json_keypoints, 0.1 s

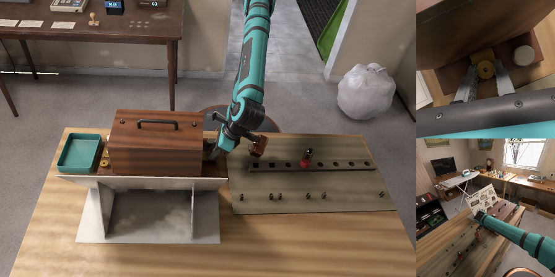R 535 -218 46, -12 -43 -89, -96 27 0, 27. Camera 1329 -368 954, -68 11 -72, 11 99 5
{"arm": {"points": [549.7, -166.7, 153.0, 558.1, -224.7, 45.7, 512.8, -212.1, 45.6]}}

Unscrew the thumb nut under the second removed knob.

{"arm": {"points": [514.9, -167.2, 154.3, 552.2, -210.5, 46.9, 515.5, -224.3, 46.9]}}
